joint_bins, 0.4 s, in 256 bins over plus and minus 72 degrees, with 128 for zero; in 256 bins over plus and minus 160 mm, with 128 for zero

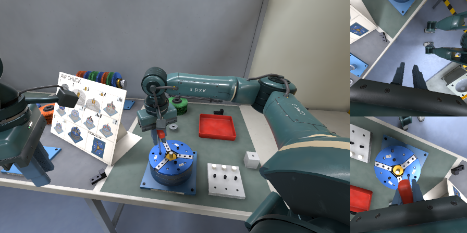R joints 84 55 -80 108 -94 95 -117, 448 -250 150, 3 -2 -100, 20 98 -1, 17. L joints 123 19 -106 101 -60 81 -31, 399 31 260, 0 0 -100, -96 27 0, 22. Torso joints 421. Base. Head -37 34. Camera 99 -53 517, 66 -50 -57, -60 -80 0

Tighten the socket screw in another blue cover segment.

129 125 127 125 128 131 211 1 128 128 128 128 128 128 128 51 128 128 128 128 128 128
